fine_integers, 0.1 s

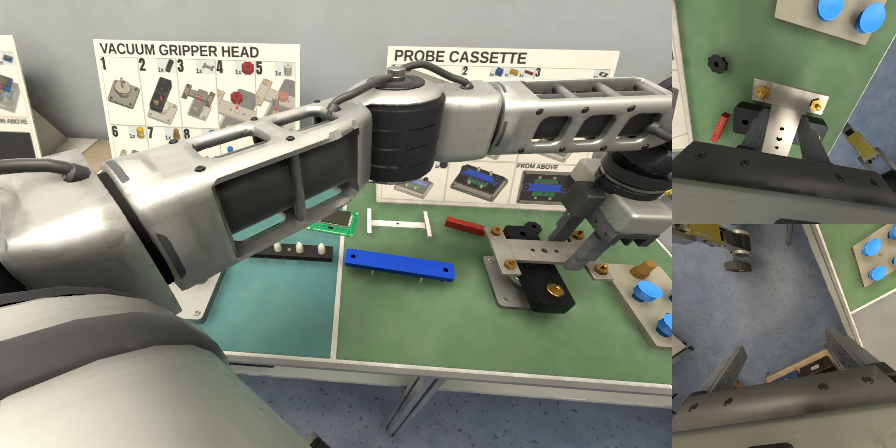R 351 -370 206, 0 0 -100, 97 24 0, 110. L 527 -64 94, 0 0 -100, -84 -54 0, 40. Base. Head 36 46. Camera 105 48 429, 56 41 -72, 59 -80 0
35054,-36958,20628,-19410,-24674,-70,11000,52684,-6359,9363,-27572,15001,-30,3978,0,0,0,6353,8005

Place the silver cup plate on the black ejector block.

35082,-36943,20630,-19411,-24676,-67,11000,52705,-6221,9163,-27553,15011,-17,2976,-1,-2,1,6330,8002
